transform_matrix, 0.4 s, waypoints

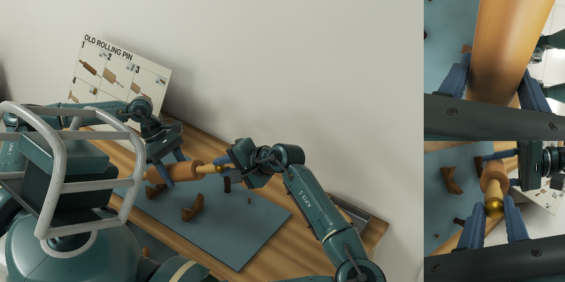R 438 -90 1126, 13 81 -57, 1 57 82, 23. L 463 58 1007, -9 -57 -82, -99 16 0, 54. Base. Camera -371 -533 1957, 67 39 -63, 50 -87 -1
right matrix: -0.992 0.012 0.126 0.438 0.110 0.574 0.812 -0.090 -0.063 0.819 -0.570 1.126; gripper: 0.023
left matrix: -0.129 -0.988 -0.088 0.463 -0.808 0.156 -0.568 0.058 0.575 -0.003 -0.818 1.007; gripper: 0.054
base: 0.000 0.000 0.000

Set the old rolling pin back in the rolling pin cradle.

right matrix: -0.647 0.753 0.125 0.438 0.505 0.299 0.809 -0.090 0.572 0.587 -0.574 1.126; gripper: 0.000
left matrix: -0.132 -0.988 -0.085 0.463 -0.817 0.157 -0.554 0.059 0.561 -0.003 -0.828 1.010; gripper: 0.044
